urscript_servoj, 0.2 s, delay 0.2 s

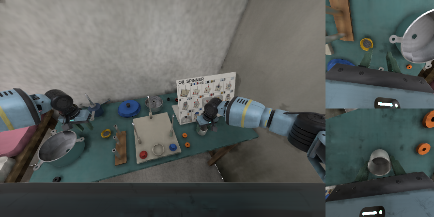R joints 88 38 -98 81 78 -69 31, 517 -254 33, -1 0 -100, -25 97 0, 56. L joints 109 65 -113 97 88 -69 40, 462 412 130, 0 0 -100, -12 99 0, 39. Torso joints 475. Base. Camera 146 0 634, 67 0 -74, 0 -100 0
servoj([1.5403, 0.6706, -1.7093, 1.4064, 1.3605, -1.2014, 0.5441]) # right
rq_move(125) # right
servoj([1.9108, 1.1298, -1.9744, 1.6976, 1.5401, -1.2034, 0.6938]) # left
rq_move(164) # left
set_torso([0.475])
set_base([0.000, 0.000, 0.0000])

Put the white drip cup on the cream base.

servoj([1.5752, 0.6805, -1.7340, 1.4322, 1.3814, -1.2042, 0.5563]) # right
rq_move(149) # right
servoj([1.8993, 1.0842, -1.9699, 1.6785, 1.5421, -1.1966, 0.6947]) # left
rq_move(81) # left
set_base([0.000, 0.000, -0.0001])
